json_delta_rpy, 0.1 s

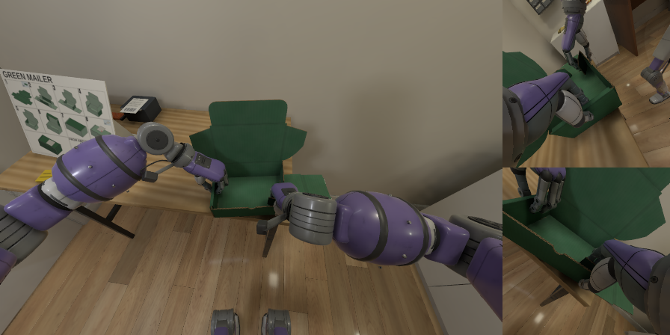R 366 -77 843, -2 0 -100, 100 8 -2, 26, tips 15 36 124, 21 83 125, 4 72 126, -13 62 122. L 425 110 857, 0 0 -100, 3 100 0, 3, tips 15 -34 124, 20 -53 125, 5 -52 124, -12 -51 122. Base. Head 0 52. Camera 161 0 1306, 62 0 -79, 0 -100 0

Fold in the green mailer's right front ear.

{"right": {"grip": 0.25}, "left": {"grip": 0.00}}
